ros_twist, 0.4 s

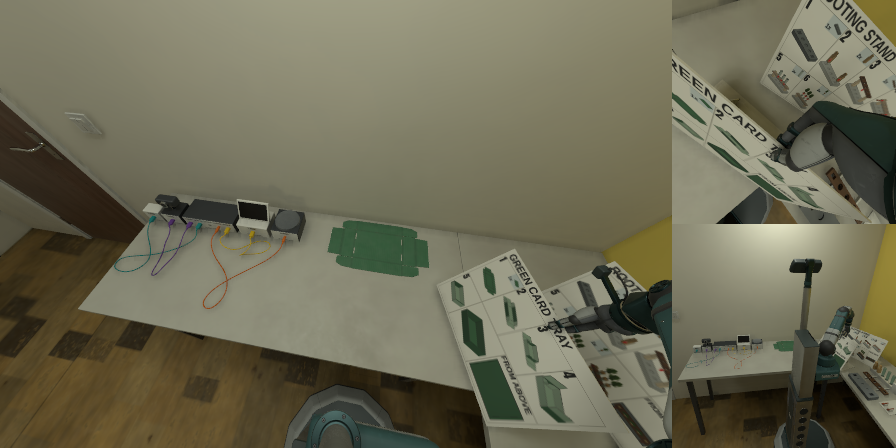R 453 474 250, -58 -15 -80, 77 20 -60, 0, tips 15 39 124, 21 51 126, 5 51 124. Base. Head 100 54. Camera -73 246 877, -10 58 -81, 98 17 0

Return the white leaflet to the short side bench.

twist: {linear: {x: -0.018, y: -0.002, z: 0.008}, angular: {x: 0.00, y: 0.00, z: 0.00}}
gripper: {position: 0.000}
thumb: {thumb_x: 0.000, thumb_y: 0.000, thumb_z: 0.000}
index: {index_x: 0.000, index_y: 0.000, index_z: 0.000}
middle: {middle_x: 0.000, middle_y: 0.000, middle_z: 0.000}
cmd_vel: {linear: {x: 0.000, y: 0.000}, angular: {z: 0.000}}
head: {pan: 0.00, tilt: 0.00}
